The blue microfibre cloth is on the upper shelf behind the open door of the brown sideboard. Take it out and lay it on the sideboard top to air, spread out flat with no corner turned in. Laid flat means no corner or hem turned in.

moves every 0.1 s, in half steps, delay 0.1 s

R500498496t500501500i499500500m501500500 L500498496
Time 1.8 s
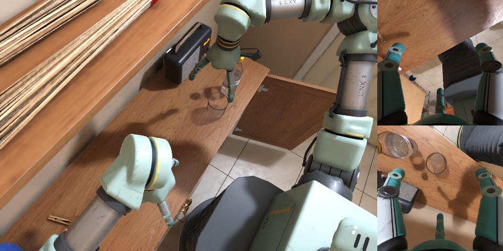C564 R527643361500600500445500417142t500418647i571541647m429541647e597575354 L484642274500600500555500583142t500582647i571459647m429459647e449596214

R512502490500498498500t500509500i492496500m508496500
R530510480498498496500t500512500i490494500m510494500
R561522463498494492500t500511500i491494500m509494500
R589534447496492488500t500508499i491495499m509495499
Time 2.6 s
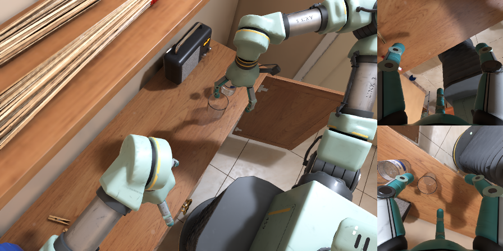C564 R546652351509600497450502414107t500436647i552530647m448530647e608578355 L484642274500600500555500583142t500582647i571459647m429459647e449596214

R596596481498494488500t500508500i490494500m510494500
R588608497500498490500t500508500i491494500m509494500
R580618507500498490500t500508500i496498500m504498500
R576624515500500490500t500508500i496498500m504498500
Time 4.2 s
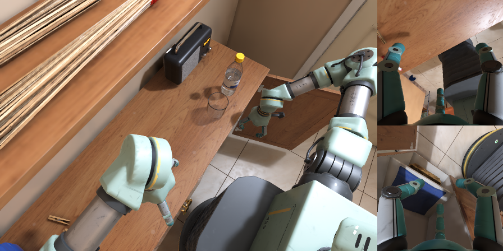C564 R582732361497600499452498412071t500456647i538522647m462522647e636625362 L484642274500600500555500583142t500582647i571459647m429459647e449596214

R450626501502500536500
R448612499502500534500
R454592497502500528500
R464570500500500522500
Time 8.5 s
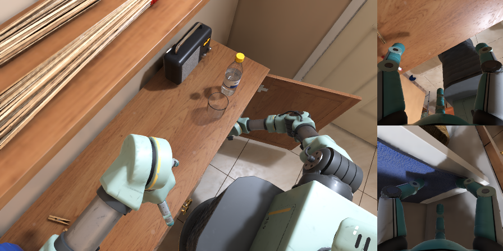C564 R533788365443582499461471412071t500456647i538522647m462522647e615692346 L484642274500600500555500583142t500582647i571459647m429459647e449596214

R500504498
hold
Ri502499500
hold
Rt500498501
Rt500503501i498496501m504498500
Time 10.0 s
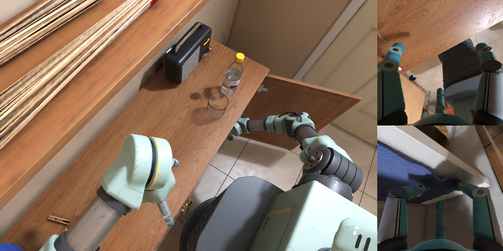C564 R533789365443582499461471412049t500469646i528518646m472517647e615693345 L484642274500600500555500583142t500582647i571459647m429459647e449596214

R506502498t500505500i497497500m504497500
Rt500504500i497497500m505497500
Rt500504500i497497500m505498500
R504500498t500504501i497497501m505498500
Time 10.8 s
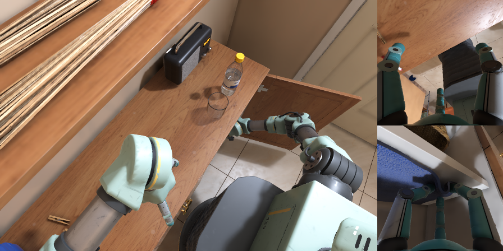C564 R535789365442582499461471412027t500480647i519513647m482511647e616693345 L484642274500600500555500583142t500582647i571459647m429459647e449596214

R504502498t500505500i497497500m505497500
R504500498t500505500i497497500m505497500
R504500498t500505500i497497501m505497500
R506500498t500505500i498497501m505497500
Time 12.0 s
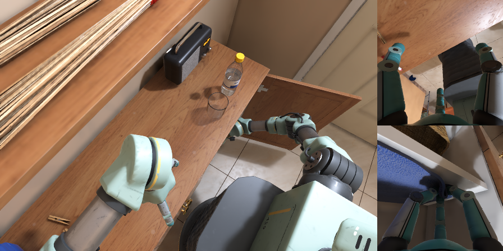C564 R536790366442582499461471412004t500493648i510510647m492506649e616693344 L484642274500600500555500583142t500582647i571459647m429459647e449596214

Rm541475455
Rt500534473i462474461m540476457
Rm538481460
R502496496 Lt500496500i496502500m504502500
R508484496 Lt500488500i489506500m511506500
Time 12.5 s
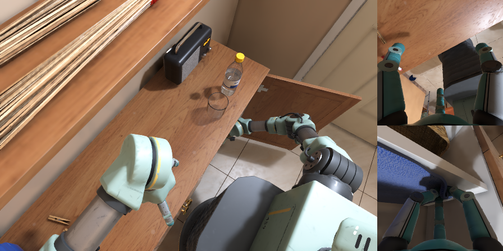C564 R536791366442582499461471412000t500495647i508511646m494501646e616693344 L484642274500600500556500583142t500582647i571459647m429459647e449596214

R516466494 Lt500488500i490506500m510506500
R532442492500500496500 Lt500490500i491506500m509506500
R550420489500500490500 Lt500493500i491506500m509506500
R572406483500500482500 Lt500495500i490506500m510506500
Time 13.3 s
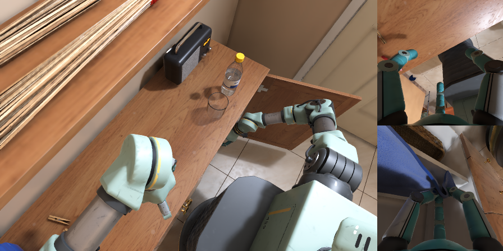C564 R554771362455589499458477412000t500495647i508511646m493501646e634670353 L484643274500600500555500583098t500561647i547473647m453473647e449597213

R594388479503500462500 L512520470502486482500t500492500i490506500m510506500
R586382485501500460500 L516526464502484478500t500491500i490506500m510506500
R580376487501500458500 L519532458502480474500t500491500i496503500m504503500
R568372489501500458500 L521532458502478470500t500492500i496503500m504503500
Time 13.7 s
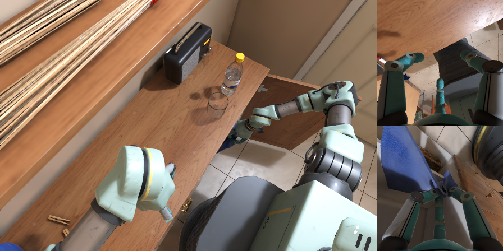C564 R569754359474597500454488412000t500495647i508511646m493501646e638649359 L486646270510600502549494587074t500551647i536479647m464479647e445604209

R554368489501500460500 L521530458502476468500t500489500
R534362488500500464500 L519526462504476468500t500496499i493504498m507504498
R518358486500500470500 L516524466504476468500t500485497i479512493m521512493
R502356484500500474500 L512520470504476470500t500498500i498501500m502501500
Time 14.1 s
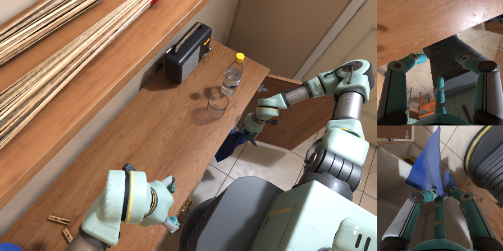C564 R577736358493600500452497412000t500495647i508511646m493501646e637635361 L489651264524597505537486592063t500542647i533481647m467481647e442613203

R490356482500500476500 L510516474502476470500t500487498i490505497m510505497
R484362482500500478500 L508512478502478472500t500503501i511493503m489493503
R482370482500500480500 L506508482502480472500
R482380482498500484500 L504506486504480474500
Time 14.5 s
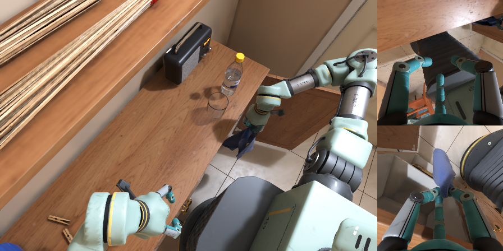C564 R576711356508600501452505412000t500495647i507511646m493501646e636627362 L491654260540591511520479596047t500534646i526485645m474485645e440626193

R482388482498500486500e478592510 L500504488502482476500
R482394480498500488500 L500502490502482478500
R478394476 L498500490502484478500
R472392474 L498500492504482476500
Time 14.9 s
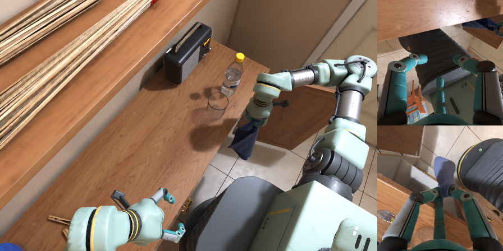C564 R573696354514599501453508412000t500495647i507511647m493501646e634636363 L492655259549586516509476597060t500538646i533481646m467481646e440631189

R468392470500502500500 L496502492504482476500
R468396470500502502500 L496502494504482476500
R468402470 L496500496502484478500
R468406472500500504500 L496500498502484480500
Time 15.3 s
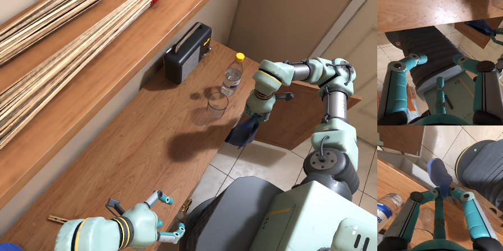C564 R568678349515599501453508412000t500495647i507511647m493501646e622641368 L491655258559577524495474596060t500538646i533481646m467481646e440638182

R468406474 L496500500502484480500
R468406474500500504500 L494502502502484480500
R466400472500500504500 L494502504502484478500
R460390465500502506500 L492504508502480474500
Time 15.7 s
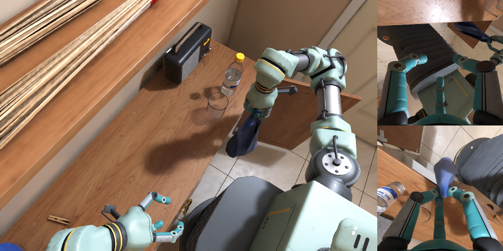C564 R563665346513599501453507412000t500495647i507511647m493501646e614634371 L491655259564571529485474595060t500538646i533481646m467481646e441642179

R455378461500502506500 L488504512504478472500
R449372455500500506500 L486506516504476470500
R443370451500500508500 L484508518504476470500
R439372447500500508500e420388485 L482510522504476470500
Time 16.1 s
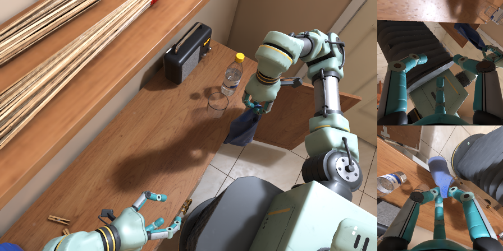C564 R556648340511599500452505412000t500495647i507511647m493501646e604620372 L489656261570561538471476593060t500538646i533481646m467481646e443648175

R439372445500500510500e426386475 L480510524504476470500
R437374443500500510500e434382465 L476510526504476470500
R435376443500500510500e445382457 L474510526504476468500
R431380443500500510500e447380447 L470510526502476468500
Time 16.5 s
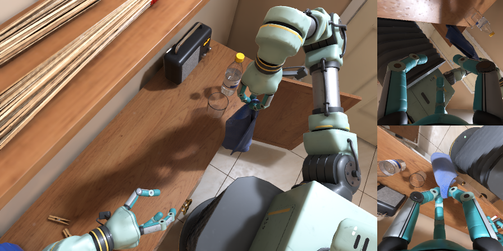C564 R545626331505600500453503412000t500495647i507511646m493501646e590597367 L485657266573547550454481587060t500538646i533481646m467481646e446656171

R425386445500500510500e453382437 L468510526502476468500
R417394447500502510500e451386429 L464510526504476470500
R407404449500502508500e447394423 L464512526504476470500
R397412449500502508500e433408423 L464508524504478472500
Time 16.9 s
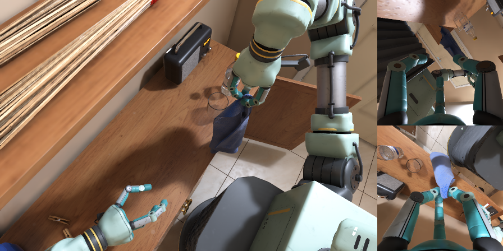C564 R534610324501600500452501412000t500495647i507511646m493501646e584583360 L481659270573535558442488580060t500538646i533481646m467481646e448661170

R391422453500500508500e421426425 L464508522502480474500
R397434457500500508500e421444431 L468506518502482478500
R410446465 L472506516502486482500
R430458471500500506500 L480504512502488486500
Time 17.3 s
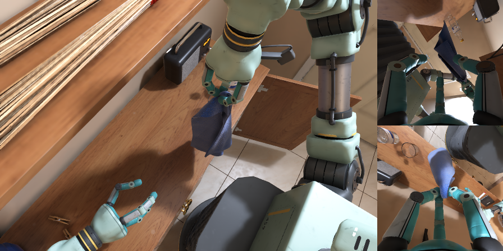C564 R515596316497600500452499412000t500495647i507511646m493501646e570568345 L474660274570522568431497572060t500538646i533481646m467481646e450667169

R448468479 L486502508502492490500
R470480488
hold
L500498502
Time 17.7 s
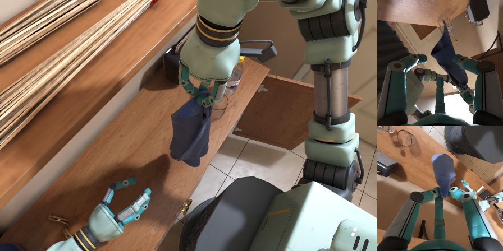C564 R507592313496600500452498412000t500495647i507511646m493501646e566565341 L471661275568517571428500569060t500538646i533481646m467481646e451669169

hold
hold
hold
hold
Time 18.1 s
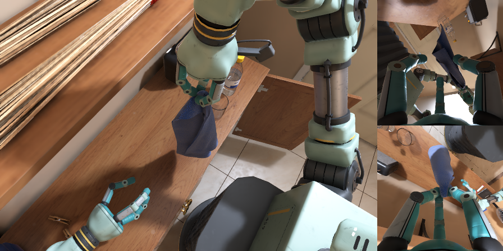C564 R506592312495600500452498412000t500495647i507511646m493501646e565565340 L471661276568517571428500569060t500538646i533481646m467481646e451669169

hold
L506494500
R506500500
hold
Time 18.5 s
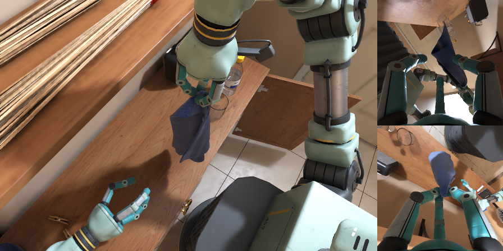C564 R506592312495600500452498412000t500495647i507511646m493501646e565565340 L471661276568517571428500569060t500538646i533481646m467481646e451669169

hold
hold
hold
hold
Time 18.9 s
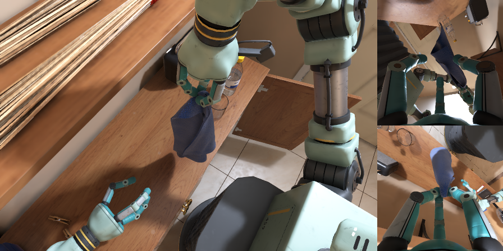C564 R506592313495600500452498412000t500495647i507511646m493501646e565565341 L471660276568517571428500569060t500538646i533481646m467481646e451669169

hold
hold
hold
hold
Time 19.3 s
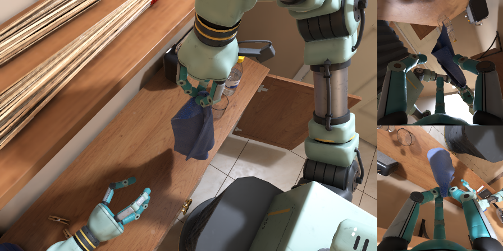C564 R506592313495600500452498412000t500495647i507511646m493501646e565565341 L471660276568517571428500569060t500538646i533481646m467481646e451669169

hold
hold
hold
hold
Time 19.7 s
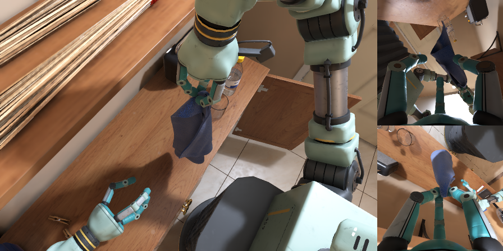C564 R506592313495600500452498412000t500495647i507511646m493501646e565565341 L471660276568517571428500569060t500538646i533481646m467481646e451669169

hold
hold
hold
hold
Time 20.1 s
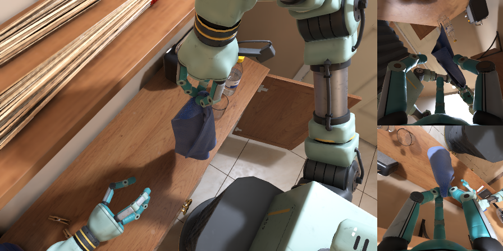C564 R506592313495600500452498412000t500495647i507511646m493501646e565565341 L471660276568517571428500569060t500538646i533481646m467481646e451669169

hold
hold
hold
hold
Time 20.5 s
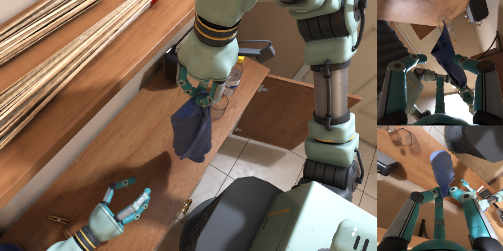C564 R506592313495600500452498412000t500495647i507511646m493501646e565565341 L471660276568517571428500569060t500538646i533481646m467481646e451669169

hold
hold
hold
hold
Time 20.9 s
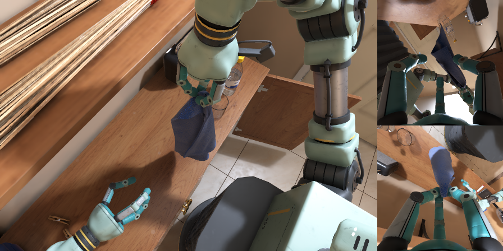C564 R506592313495600500452498412000t500495647i507511646m493501646e565565341 L471660276568517571428500569060t500538646i533481646m467481646e451669169

hold
hold
hold
hold
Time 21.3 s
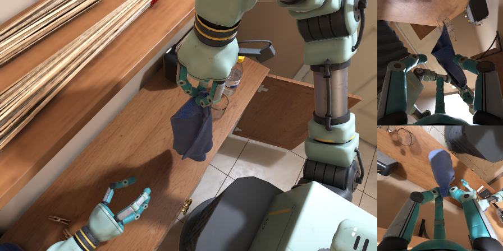C564 R506592313495600500452498412000t500495647i507511646m493501646e565565341 L471660276568517571428500569060t500538646i533481646m467481646e451669169

hold
hold
hold
hold
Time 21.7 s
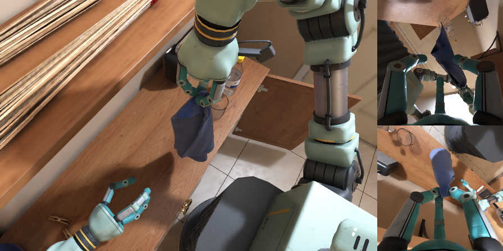C564 R506592313495600500452498412000t500495647i507511646m493501646e565565341 L471660276568517571428500569060t500538646i533481646m467481646e451669169

hold
hold
hold
hold
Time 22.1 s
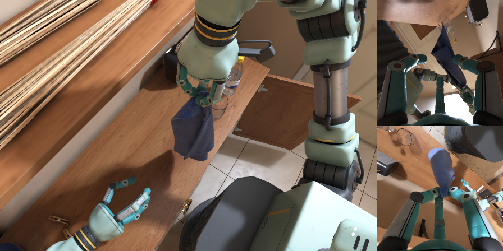C564 R506592313495600500452498412000t500495647i507511646m493501646e565565341 L471660276568517571428500569060t500538646i533481646m467481646e451669169

hold
hold
hold
hold
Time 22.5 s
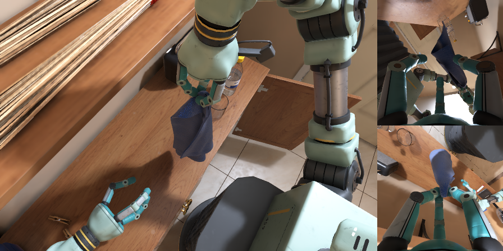C564 R506592313495600500452498412000t500495647i507511646m493501646e565565341 L471660276568517571428500569060t500538646i533481646m467481646e451669169

hold
hold
hold
hold
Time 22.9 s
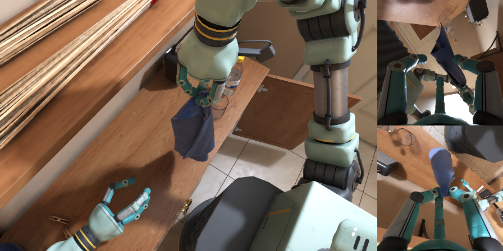C564 R506592313495600500452498412000t500495647i507511646m493501646e565565341 L471660276568517571428500569060t500538646i533481646m467481646e451669169

hold
hold
hold
hold
